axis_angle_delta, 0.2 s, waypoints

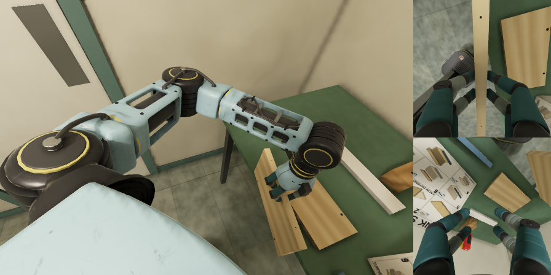R 408 -262 316, 33 5 -94, -15 99 0, 41, tips 19 -28 131, 19 28 131, -19 28 131, -19 -28 131. L 392 19 174, -2 1 -100, 73 -68 -2, 10, tips 19 12 129, 19 -15 130, -19 -14 131, -19 12 131. Base. Head 42 52. Camera 110 47 670, 46 41 -79, 66 -75 0

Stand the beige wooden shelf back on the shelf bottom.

right position: -0.1 0.0 0.0; rotation: -0.66 -0.75 0.01 0.1; gripper: 4.1; index: 0.0 0.0 0.0; middle: 0.0 0.0 0.0; ring: 0.0 0.0 0.0
left position: -0.1 0.0 0.2; gripper: 0.0; thumb: 0.0 -2.9 -1.8; index: 0.0 4.7 -4.2; middle: 0.0 4.8 -4.6; ring: 0.0 -4.7 -4.5
base: 1.5 -4.8 4.9
